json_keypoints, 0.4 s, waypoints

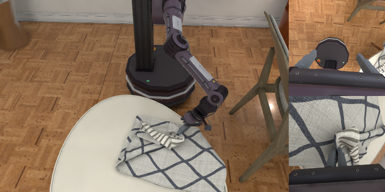R 145 -712 412, -54 -17 -83, -69 -48 55, 5. L 372 -49 875, 0 0 -100, 0 -100 0, 110. Camera 87 -1522 1489, -10 69 -71, 99 11 -3
{"right": {"points": [209.0, -691.2, 510.7, 153.3, -706.1, 404.8, 136.1, -718.1, 418.4]}, "left": {"points": [372.0, -49.1, 995.4, 371.9, -113.9, 875.3, 371.9, 16.1, 875.5]}}

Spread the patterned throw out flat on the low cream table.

{"right": {"points": [231.7, -690.2, 481.7, 173.7, -708.2, 377.7, 160.5, -718.5, 388.7]}, "left": {"points": [372.6, -49.0, 995.1, 372.5, -113.6, 874.9, 372.4, 16.4, 875.3]}}
